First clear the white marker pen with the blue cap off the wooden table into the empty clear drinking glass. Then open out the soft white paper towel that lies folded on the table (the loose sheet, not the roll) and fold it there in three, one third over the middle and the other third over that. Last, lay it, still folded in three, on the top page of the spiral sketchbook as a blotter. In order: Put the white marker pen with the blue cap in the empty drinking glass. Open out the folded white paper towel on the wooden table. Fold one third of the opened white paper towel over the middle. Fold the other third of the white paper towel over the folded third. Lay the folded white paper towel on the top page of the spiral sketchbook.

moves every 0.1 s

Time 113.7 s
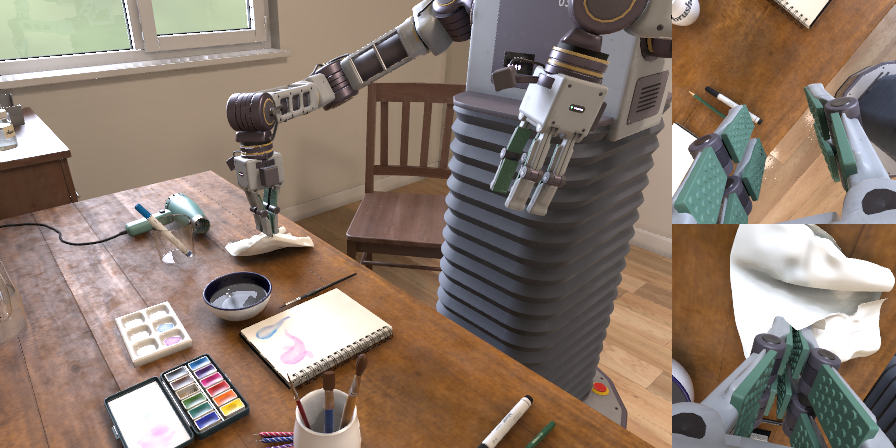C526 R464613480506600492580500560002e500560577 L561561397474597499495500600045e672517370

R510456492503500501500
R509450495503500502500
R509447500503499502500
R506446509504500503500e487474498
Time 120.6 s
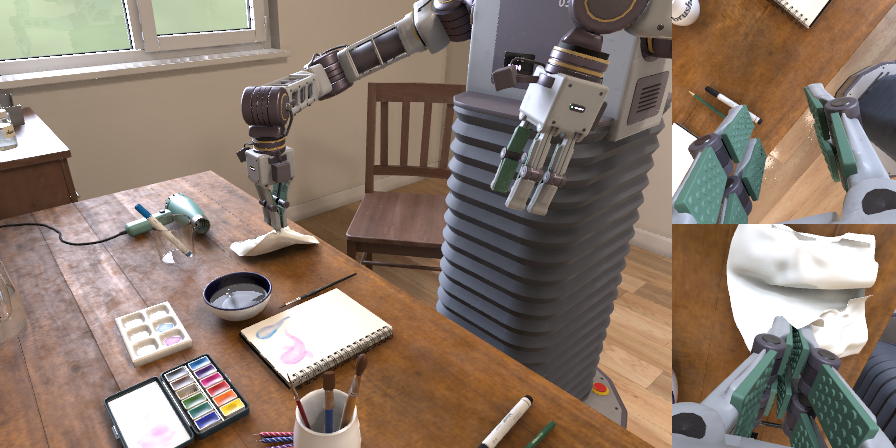C526 R469611481501600500580499561002e497555577 L561561397474597499495500600045e672517370

R511517478
R511516479
R510516480
R509515480
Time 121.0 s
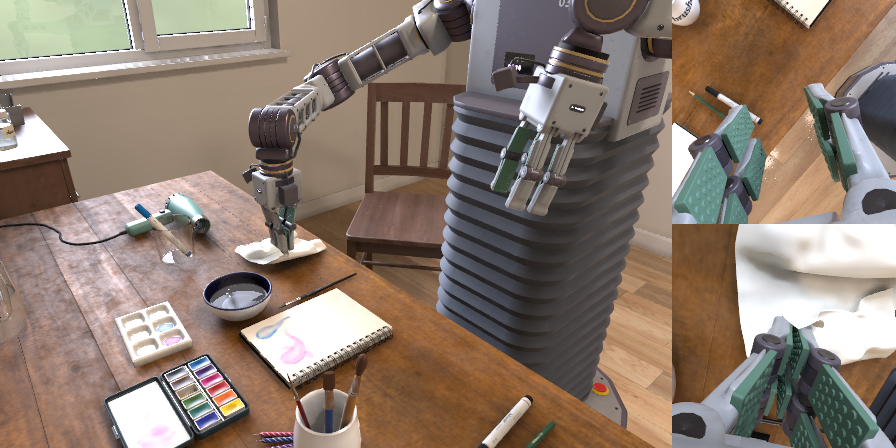C526 R473619471501600501580499561002e498559569 L561561397474597499495500600045e672517370

R508514481
R508511483
R509508486
R506503491
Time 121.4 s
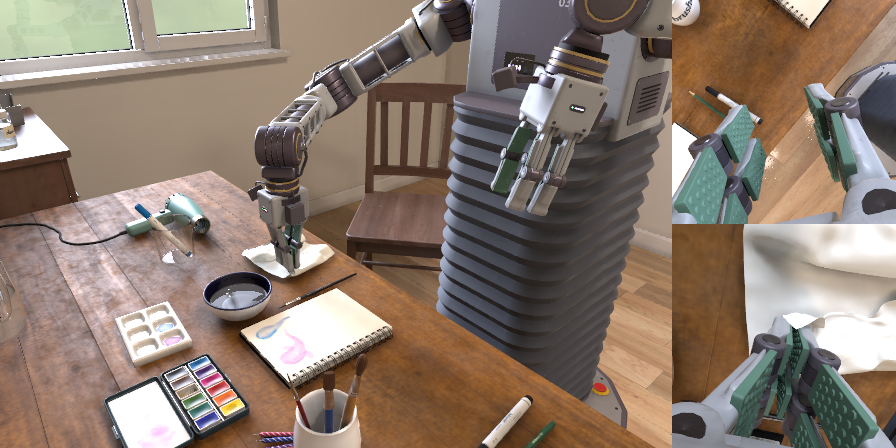C526 R476624464501600501580499561002e499562562 L561561397474597499495500600045e672517370

hold
hold
hold
R500500501
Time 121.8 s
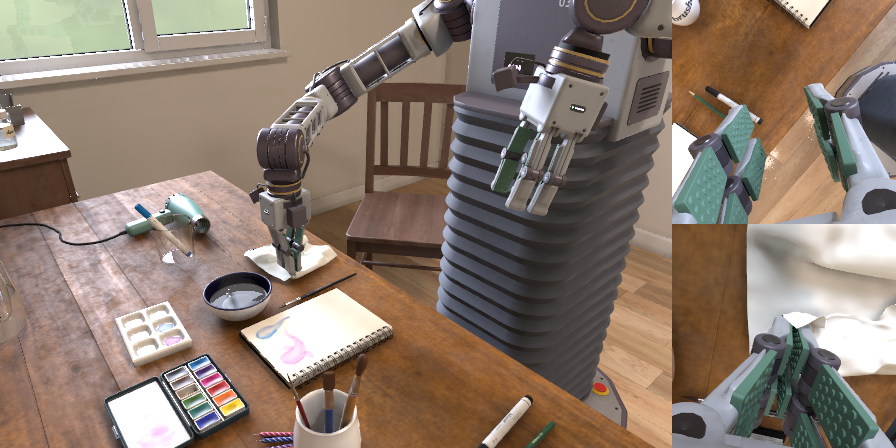C526 R476625463500600500580500561002e499562561 L561561397474597499495500600045e672517370

R500503501
R501506500
R501508501
R500508501500500500514
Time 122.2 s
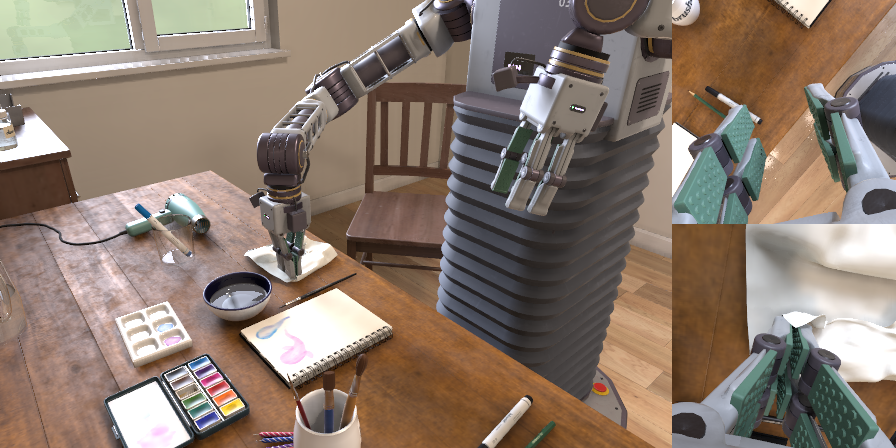C526 R476627463500600500580499561002e499563561 L561561397474597499495500600045e672517370

R499504500500500500507
R498500499500500500510
R497498499
R497499499500500500514
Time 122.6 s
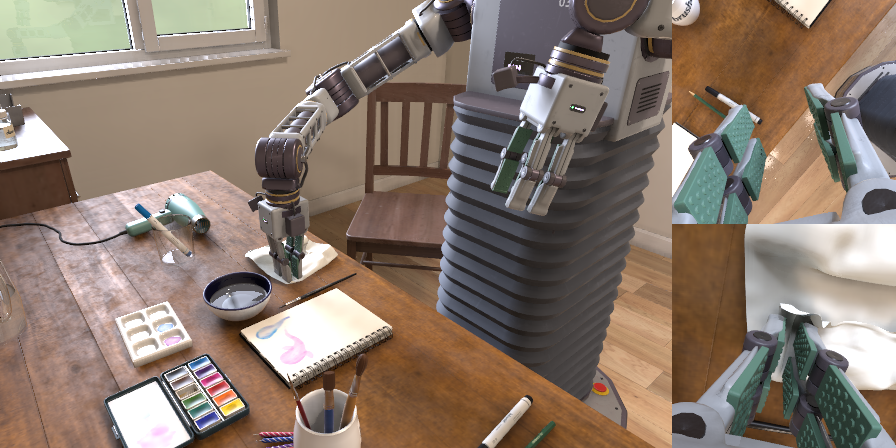C526 R475629462501600501580499561013e499563560 L561561397474597499495500600045e672517370

R498498498
R498496498
R499486499
R500475500
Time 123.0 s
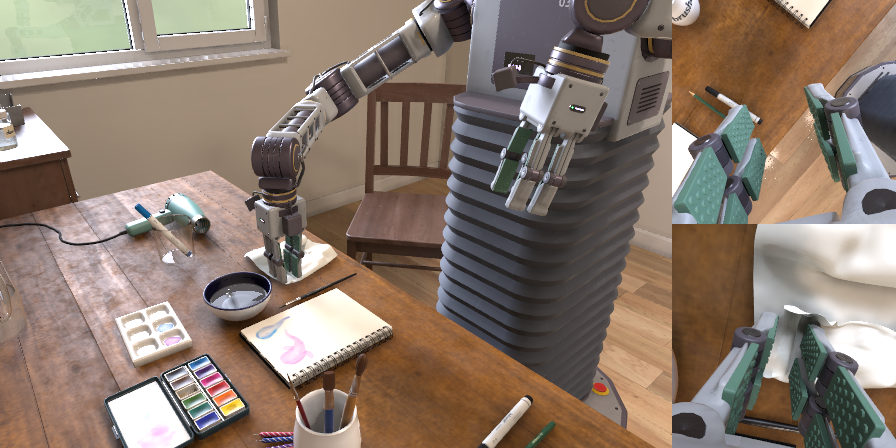C526 R474627461501600501580499561022e499563559 L561561397474597499495500600045e672517370

R501472503500499501500
R501476506500497501500
R499484507500491500500
R498491507500485499500
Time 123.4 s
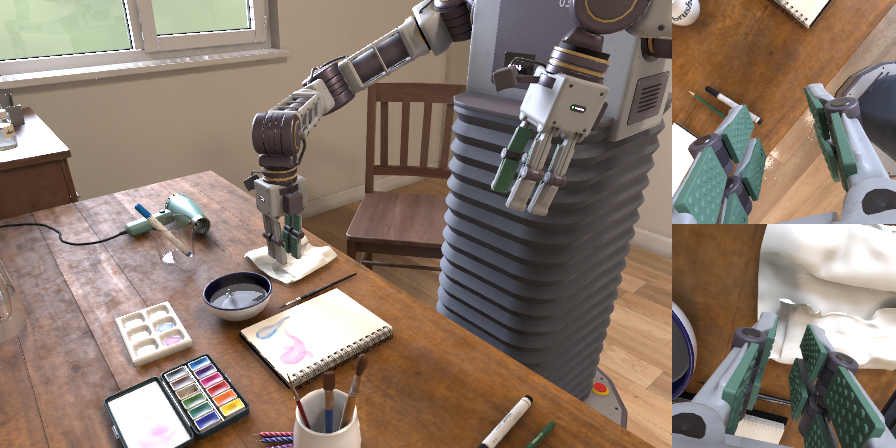C526 R474617463500600500576500565022e497559561 L561561397474597499495500600045e672517370

R497495508500482499500
R497495510500482500500
R497495511500482500500
R497495511500481500504
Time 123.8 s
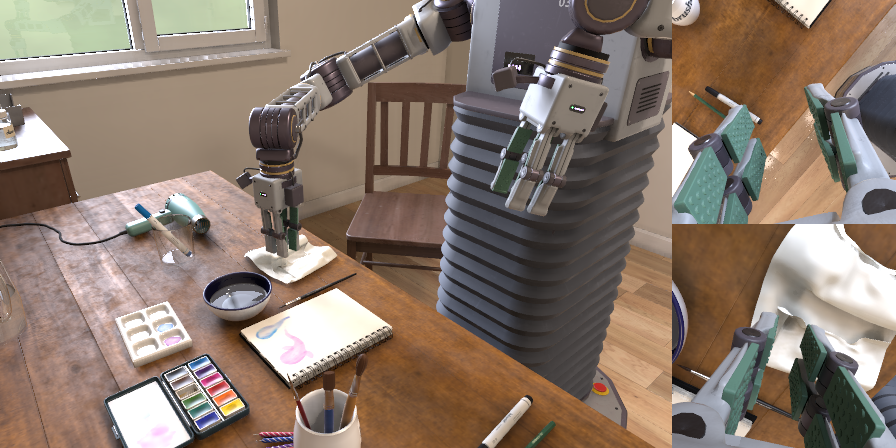C526 R473616466500600500559500581022e496557564 L561561397474597499495500600045e672517370

R497496510500481500500
R498496510500482500500
R498496510500482500497
R497495510500482500500
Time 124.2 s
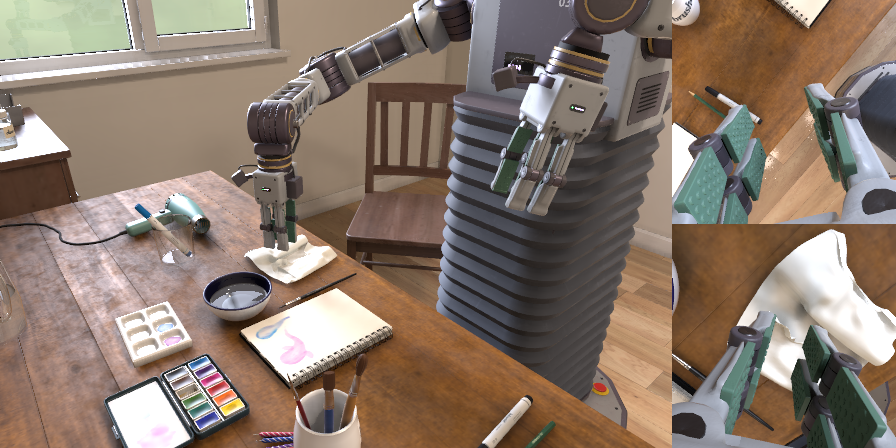C526 R472615470500600500535500594026e495554568 L561561397474597499495500600045e672517370

R497496511500481500500
R498496511500481500500
R498496510500482500500
R497495509500482500500
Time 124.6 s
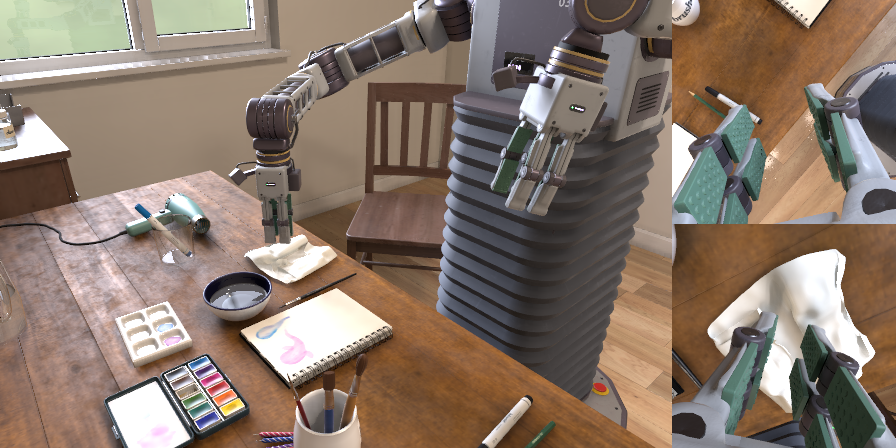C526 R470613474500600500505500600023e494552572 L561561397474597499495500600045e672517370

R497495510500482500500
R498495511500482500500
R498496512500481500500
R498497511500481500500
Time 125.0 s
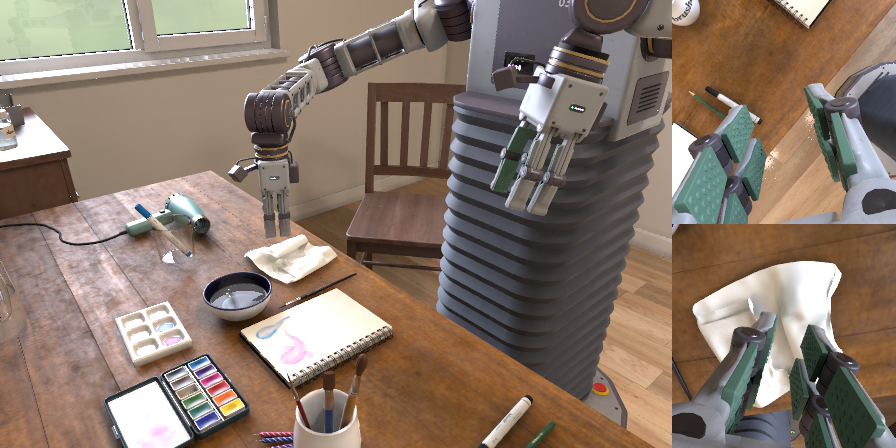C526 R469612478499600500478500598023e494549576 L561561397474597499495500600045e672517370

R498496511500482500500
R498495510500482500500
R498495510500482500500
R498496510500481500500
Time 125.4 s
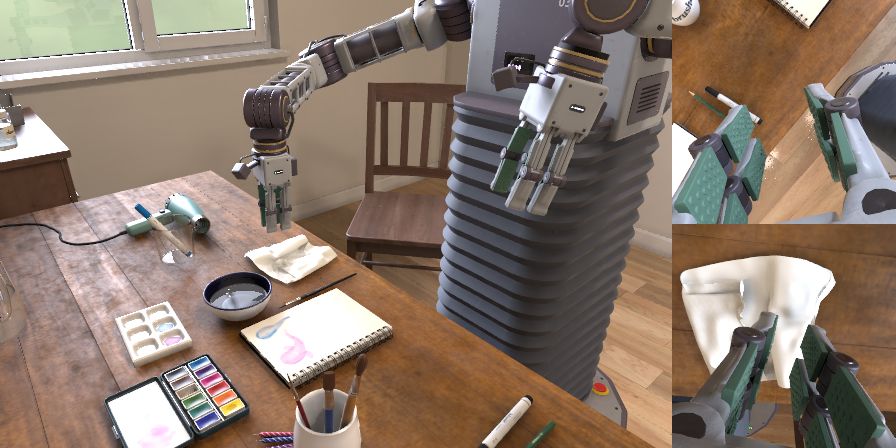C526 R468611482499600500453500588023e494547580 L561561397474597499495500600045e672517370

R497496510500481500500
R497496509500483500500
R499497506500490500500
R500498503500496500500
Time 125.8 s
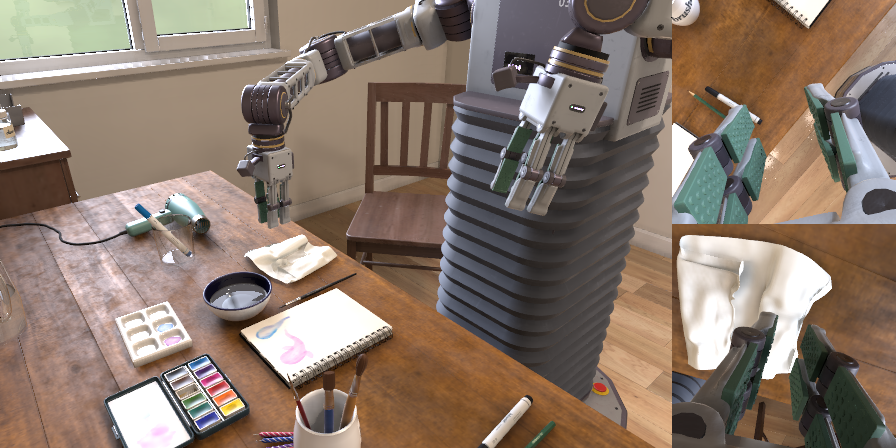C526 R467610485499600500435500576023e494545583 L561561397474597499495500600045e672517370

hold
hold
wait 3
R502499500
hold
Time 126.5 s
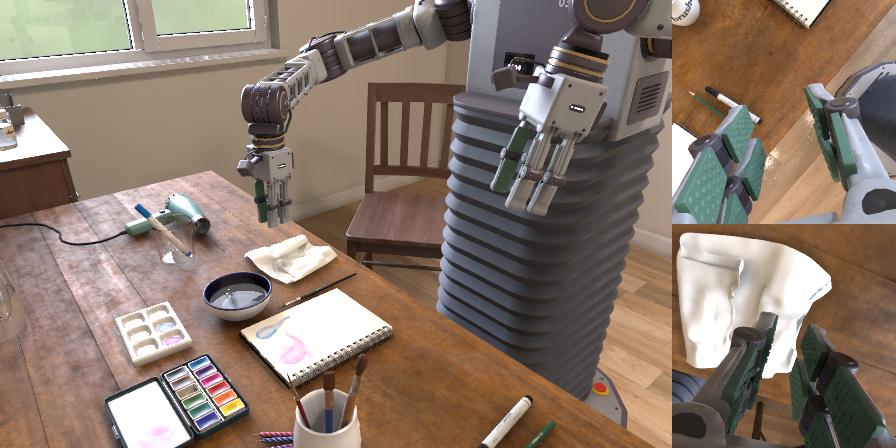C526 R467610485499600500434500575023e494545583 L561561397474597499495500600045e672517370

hold
hold
R495507506500496500500
R489516512500493500500
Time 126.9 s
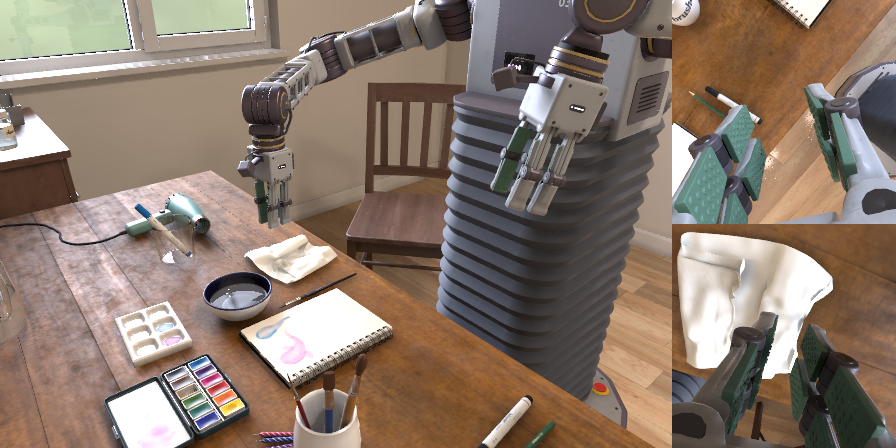C526 R466611486499600500432500574023e494545583 L561561397474597499495500600045e672517370

R487520515500492500500
R489516512500493500500
R494508507500495500500
R498502503
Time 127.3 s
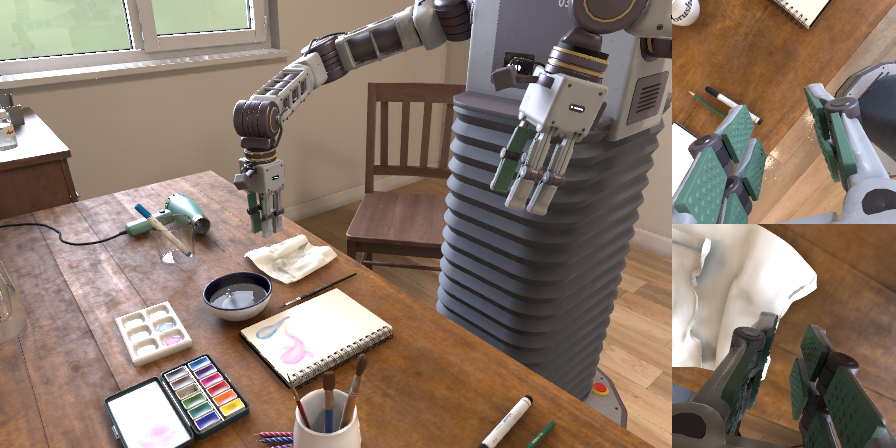C526 R462618490500600500426500567023e495546585 L561561398474597499495500600045e672517370

hold
hold
R505507497500504501503
R509515495500508501503
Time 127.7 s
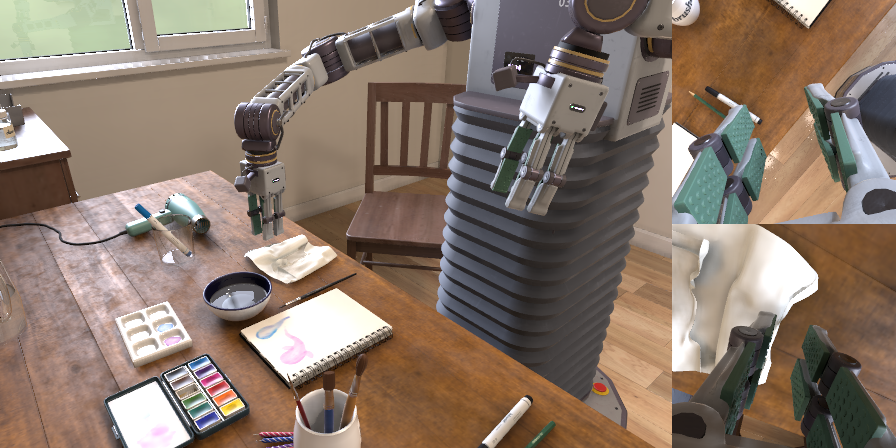C526 R463621490499600500428499569026e495546585 L561561397474597499495500600045e672517370

R508518496500506500497
R503515498
R501514500
R501513501
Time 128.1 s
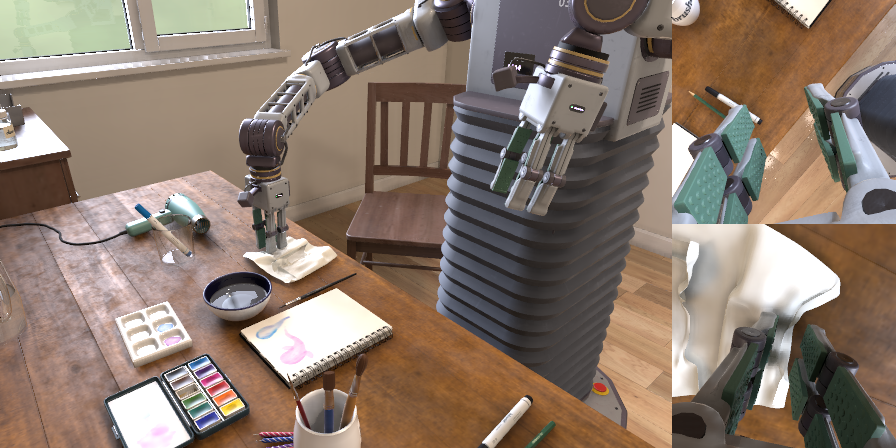C526 R464628489500600500430500572022e496549583 L561561397474597499495500600045e672517370

R501508501
hold
hold
hold
hold
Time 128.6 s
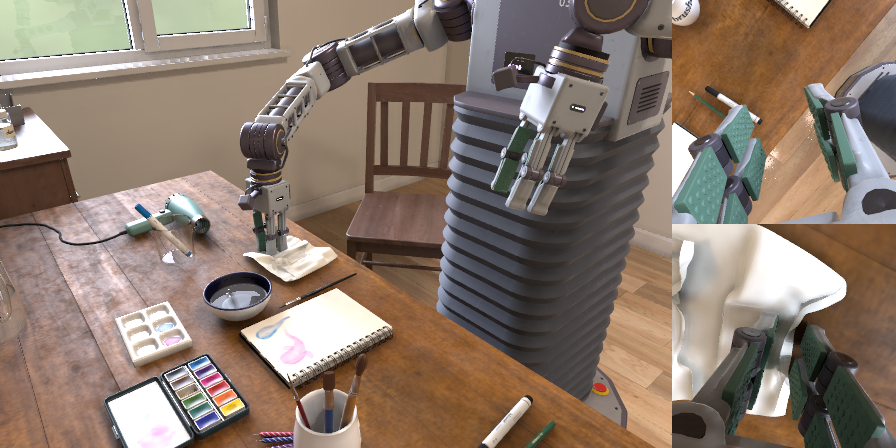C526 R464629489500600500430500572022e496550583 L561561397474597499495500600045e672517370

hold
R502501500500500500494
R502501499500500500490
R503501498
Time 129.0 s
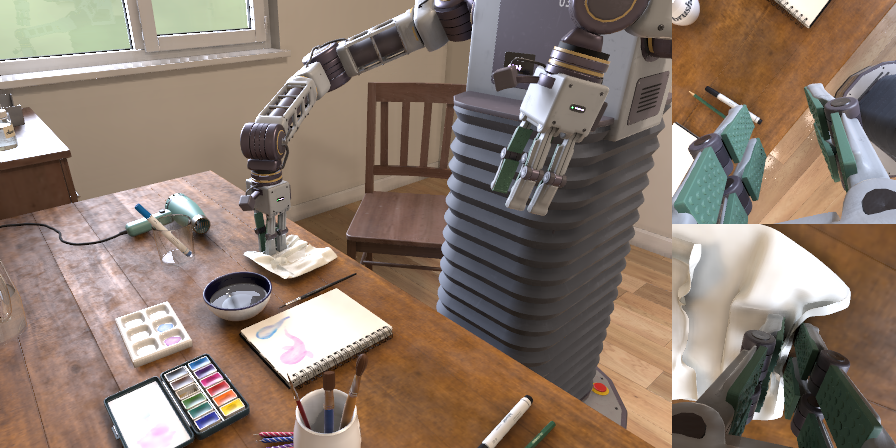C526 R464629488500600500430500572012e496550582 L561561397474597499495500600045e672517370

R503500498500500500495
R503501498
R502501499500500501495
R503501499
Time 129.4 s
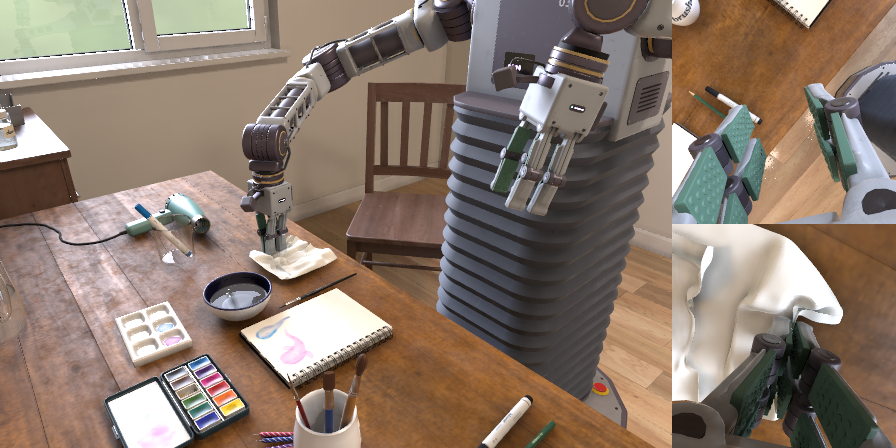C526 R465629487500600500430500572002e496551582 L561561397474597499495500600045e672517370

R503501499
hold
hold
hold
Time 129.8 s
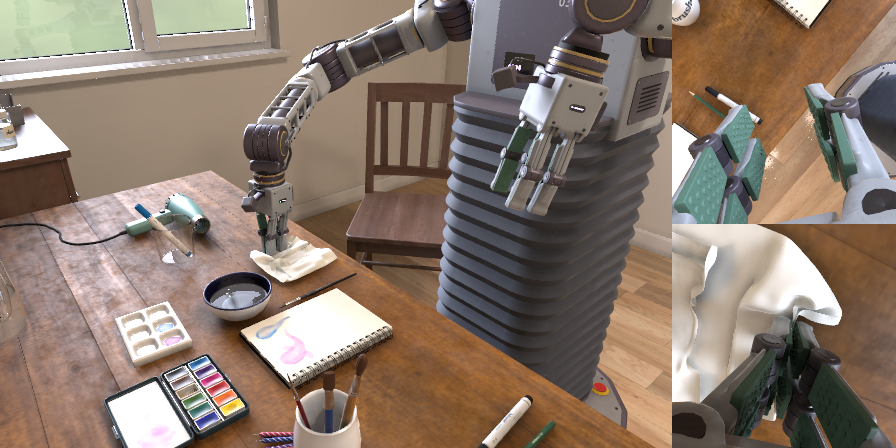C526 R465629487499600500430500572002e496551582 L561561397474597499495500600045e672517370

hold
hold
R504493499506500505500
R506484498511499511500
R507477496513498514500
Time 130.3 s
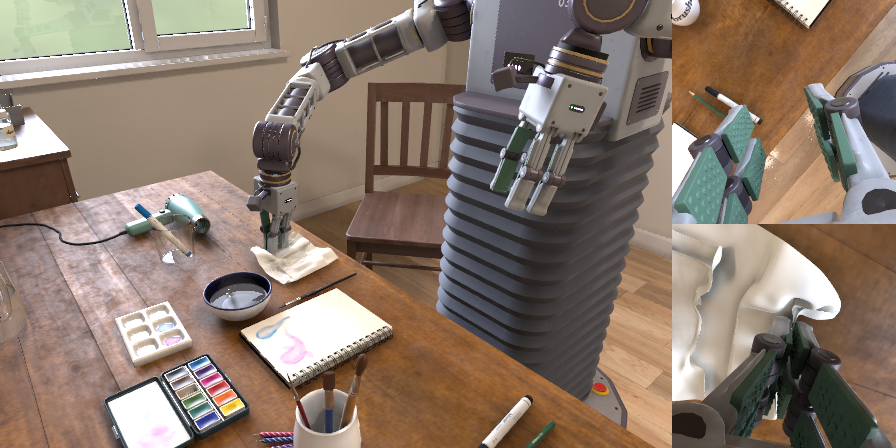C526 R467626486490599509430486570002e495550579 L561561397474597499495500600045e672517370

R508477496514499514500
R509481494514499514500
R510484491514499515500e498506466
R511487490514499515500e498504463
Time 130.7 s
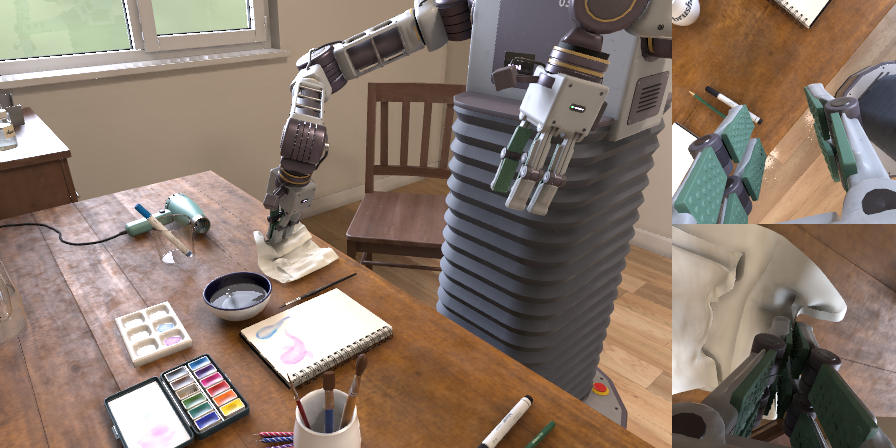C526 R470618483470591528435459564002e493550569 L561561397474597499495500600045e672517370

R513490489514499515500e496496460
R513493489514499514500e494487456
R515496489513499514500e496484453
R515500489513499514500e501488452
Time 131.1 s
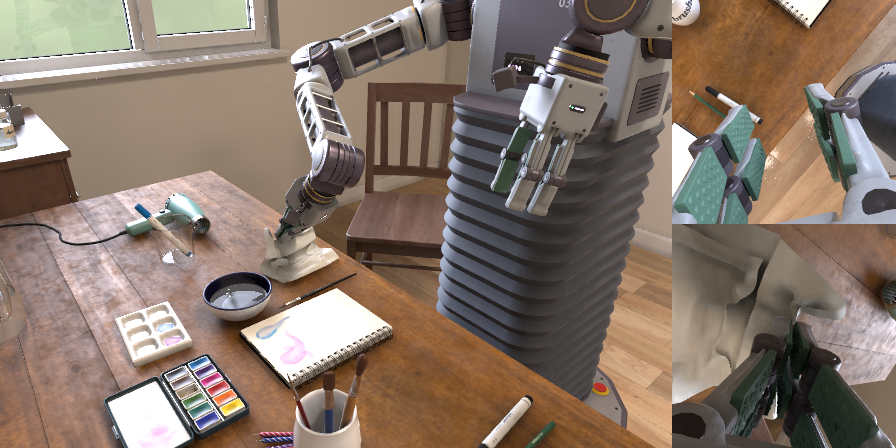C526 R476617478452576544445435552002e491546552 L561561397474597499495500600045e672517370

R517502488512499513500e506493451
R519507485512499513500e510494448
R520511484511499512500e515497446
R518513485507500508500e515499456
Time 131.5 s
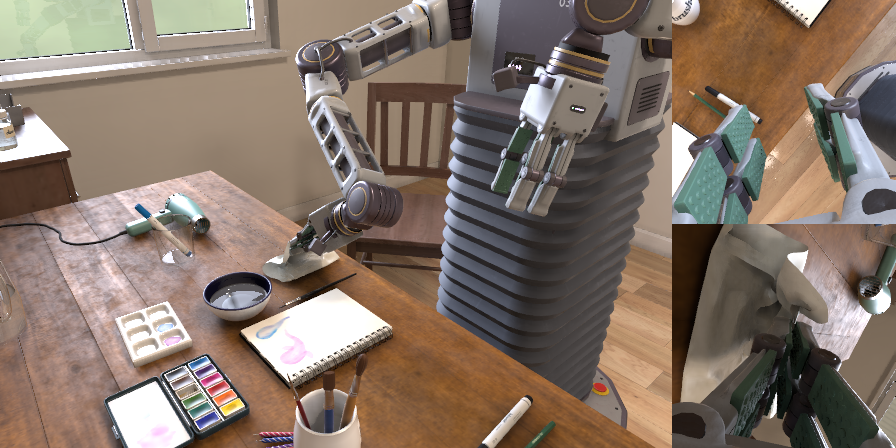C526 R482620473441560554456420540002e495544531 L561562397474597499495500600045e672517370

R515512488e512498470
R508508495e506498485
hold
hold
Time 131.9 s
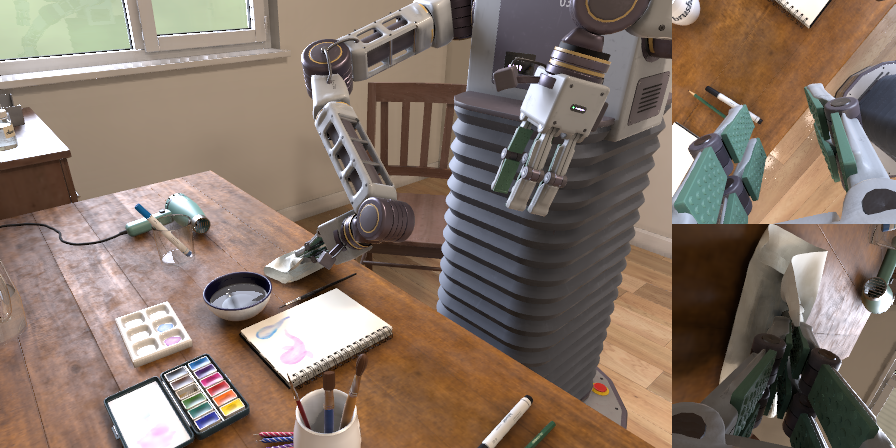C526 R486624469440557556458418539002e497543523 L561561397474597499495500600045e672517370

hold
hold
hold
R502501500495500495515e496494504
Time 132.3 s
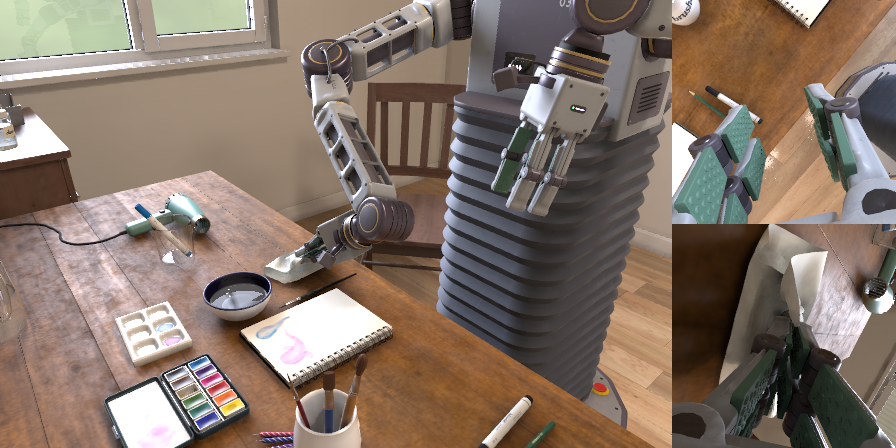C526 R486624469440558555457418539002e497543523 L561561397474597499495500600045e672517370

R503503500490500489512e490487512
R502502500488500486500
R501501501487500486500
R501500500487500486500
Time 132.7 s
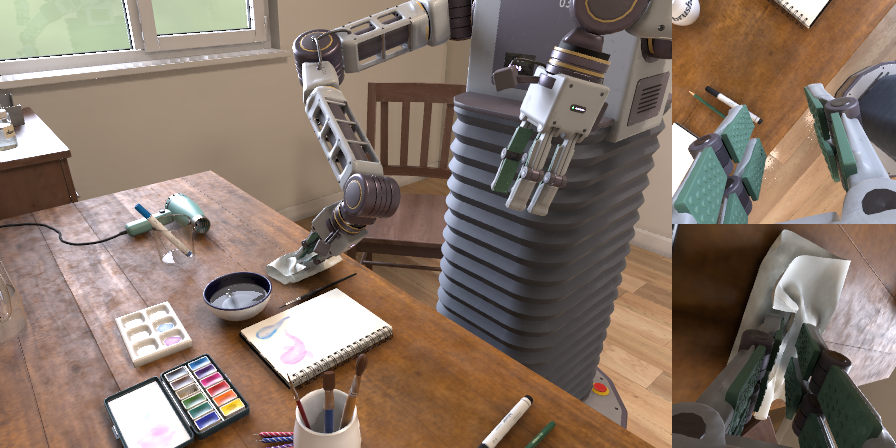C526 R487625469453577543444436552014e493539531 L561561397474597499495500600045e672517370

R502500500487500486500
R502500500488500486500
R502500500488500486500
R502501499487500486500
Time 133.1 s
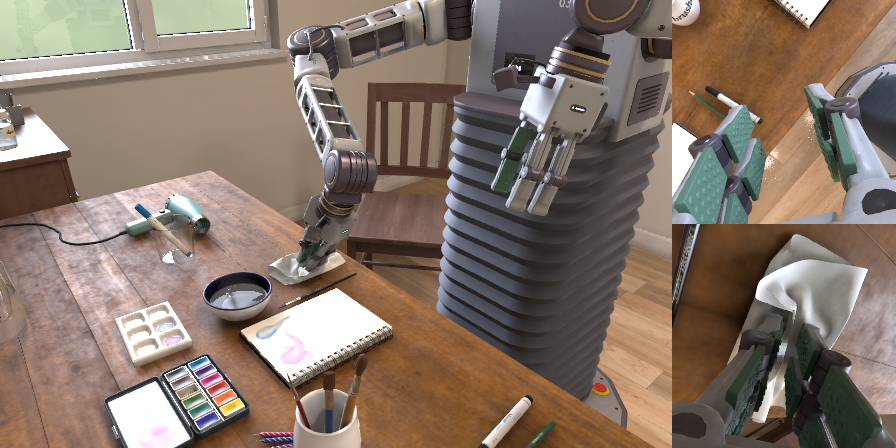C526 R488626468469591528433458562014e489537543 L561561397474597499495500600045e672517370

R503501498487500486500e498507528
R504500498488500486500
R505499498488500487500
R504496498489500488500
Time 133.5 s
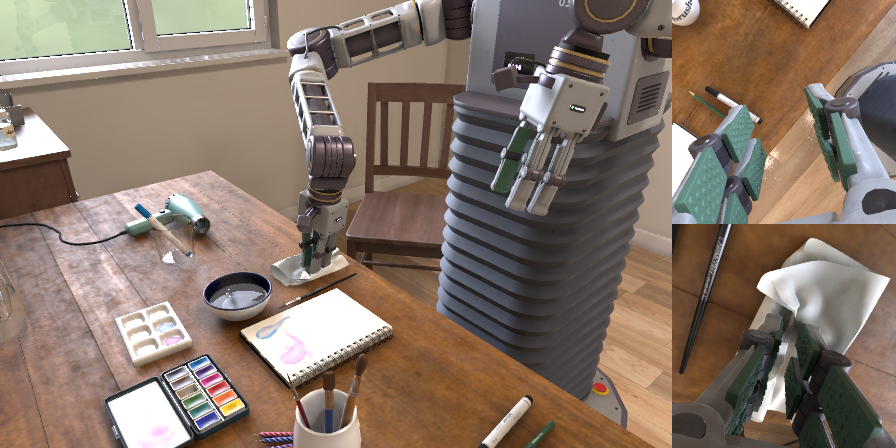C526 R489626467487599511428483567014e489539555 L561561397474597499495500600045e672517370

R503492498491500490500
R501482500492500492500
R498473503493501493521
R489469508496503495500
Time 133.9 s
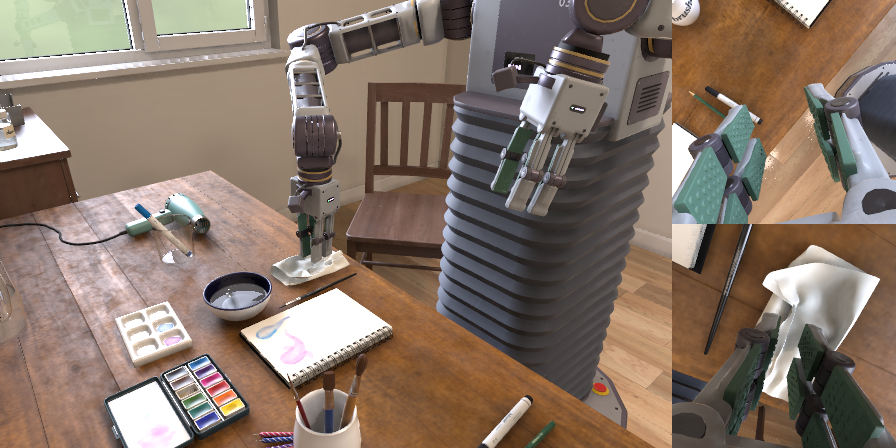C526 R489618467499600500427499568026e488537564 L561561397474597499495500600045e672517370

R481473513499504498531
R479480515500504500500
R482486514500504500500
R489492509
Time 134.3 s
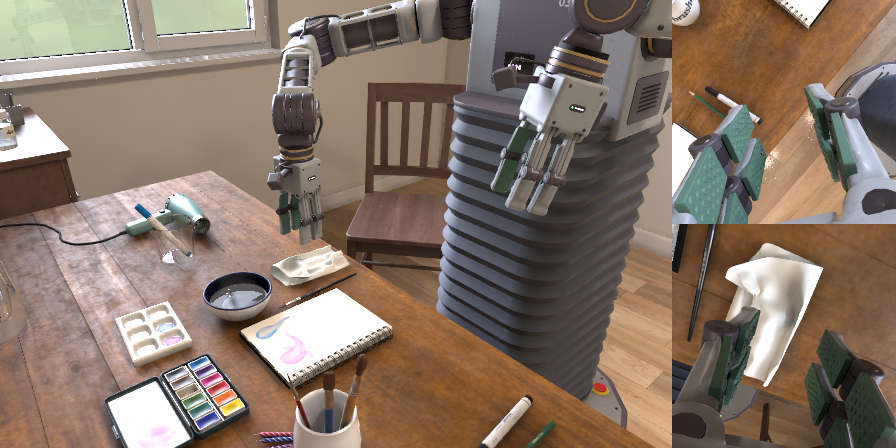C526 R481611472499600500431500573050e488533571 L561561397474597499495500600045e672517370

hold
hold
hold
R502505489501503501481
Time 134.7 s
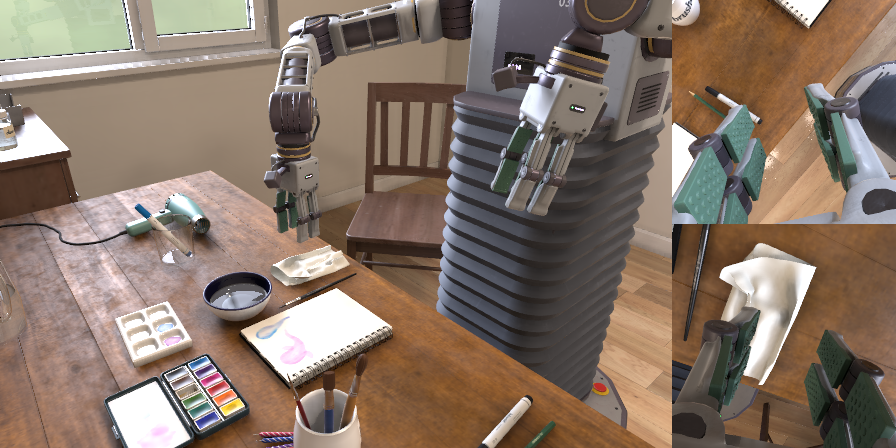C526 R480611472499600500432499573050e488533572 L561561397474597499495500600045e672517370

R502513479502506502460
R502519474502507502500
R501521477502507502500
R501524485501505501500
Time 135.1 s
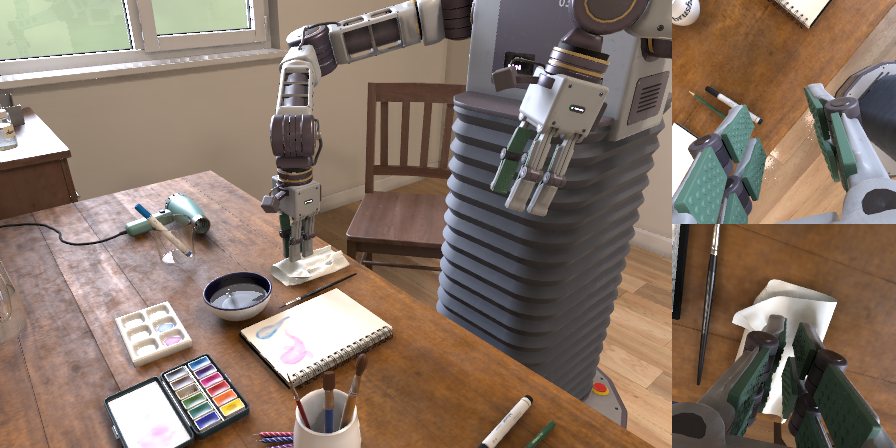C526 R480619462498600504439495579009e488537560 L561562397474597499495500600045e672517370

R501525493500502501500
R501522499
R500516501499500501508
R498508502499500500500
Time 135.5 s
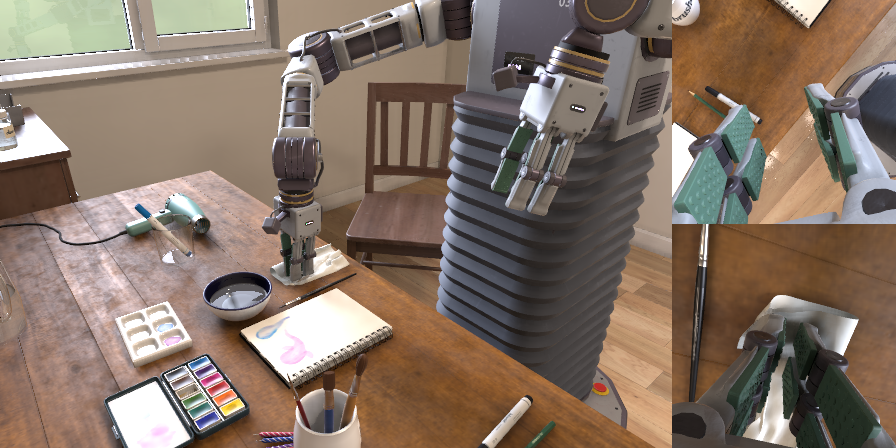C526 R480628461497600504440495580011e489541556 L561561397474597499495500600045e672517370

R498501503499500499516
R498498504
R497499505499500500510
R497499505499500500500
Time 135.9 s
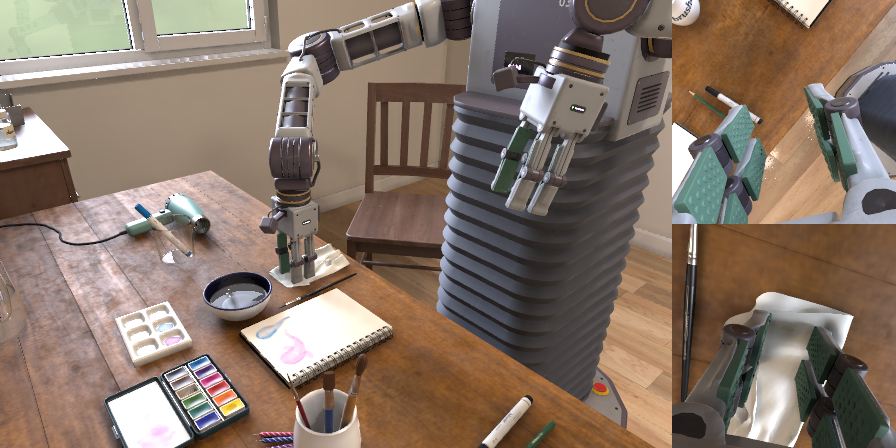C526 R479628462498600503440497580034e489541557 L561561397474597499495500600045e672517370

R497499505499500499511
R497499505
R497499505499500500510
R497499505
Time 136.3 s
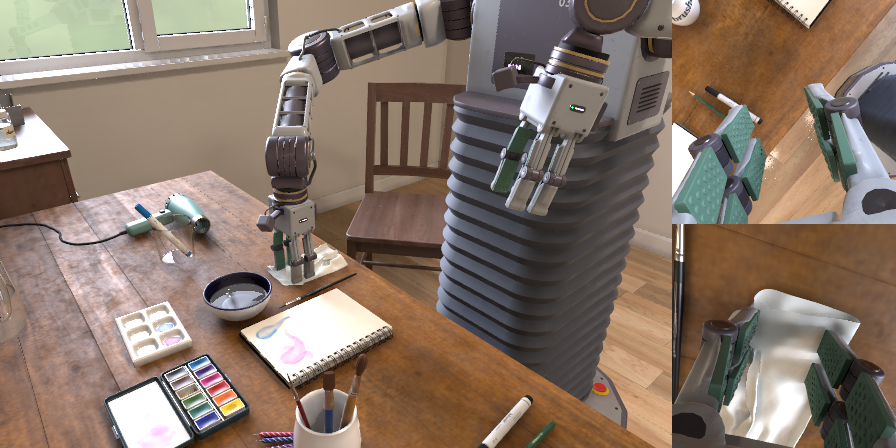C526 R478628464499600501440498580051e489541559 L561561397474597499495500600045e672517370

R497497505
R499487504
R504477504500500500490
R516475506500500500490
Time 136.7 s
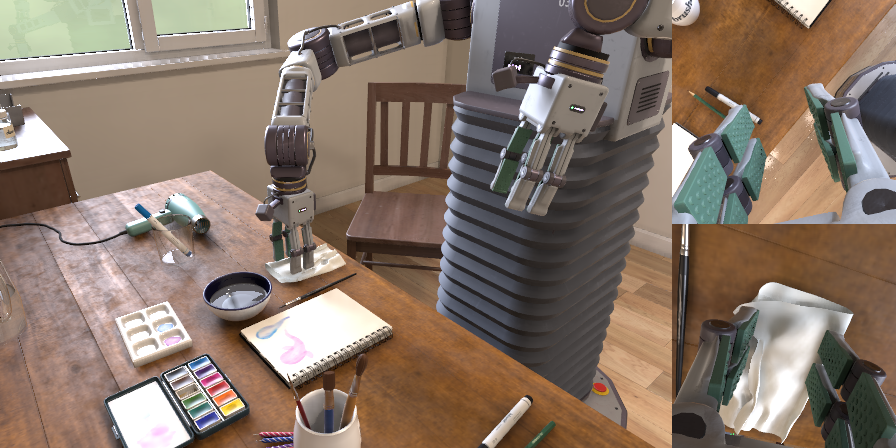C526 R478623466498600501440498580049e489539562 L561561397474597499495500600045e672517370

R528481510499500499469
R531486512
R526490511
R515495506
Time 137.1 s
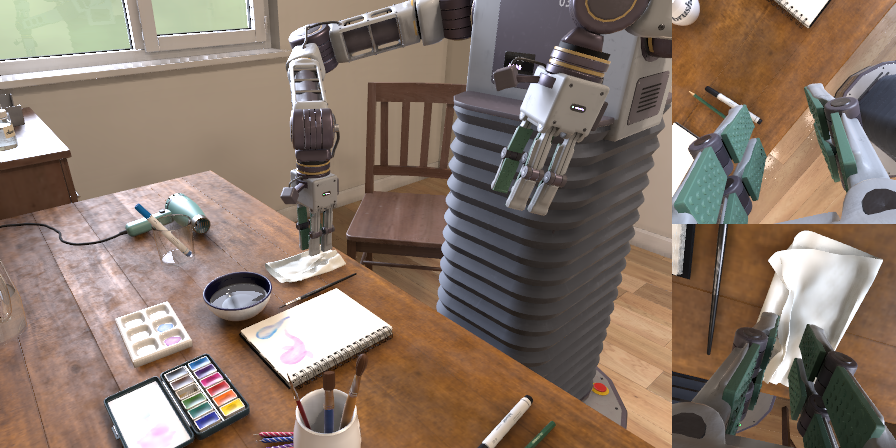C526 R490618470499600500440499580020e489537568 L561561397474597499495500600045e672517370

hold
R501499501
hold
hold
hold
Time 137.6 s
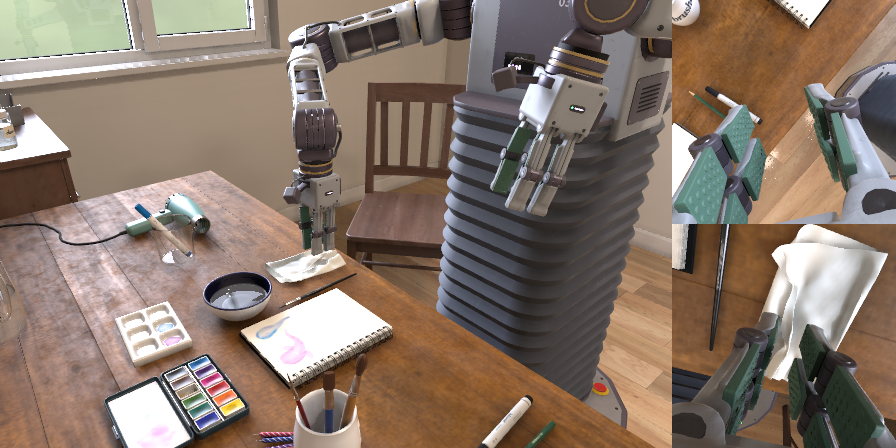C526 R490618470499600500440499580020e489537568 L561561397474597499495500600045e672517370

R504504509502504501489
R507510517503507502500
R506518514503505502500
R503521506501502501500
